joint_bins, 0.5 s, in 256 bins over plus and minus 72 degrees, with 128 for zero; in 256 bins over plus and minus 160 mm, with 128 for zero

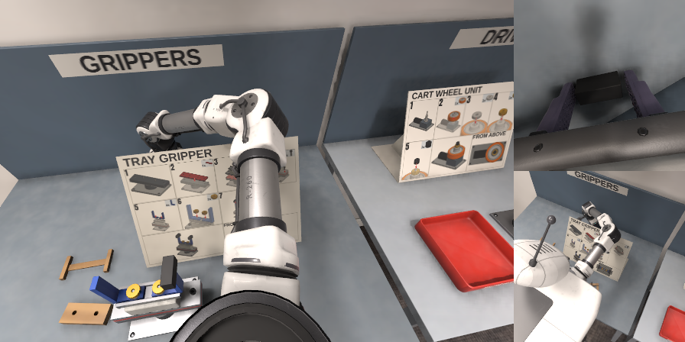R joints 10 103 -119 78 -81 65 -89, 822 226 18, 16 -8 -98, 44 90 0, 60. Torso joints 684. Base. Camera 249 -5 625, 67 -5 -74, -7 -100 0

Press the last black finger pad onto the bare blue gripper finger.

128 128 128 128 128 128 128 91 128 128 128 128
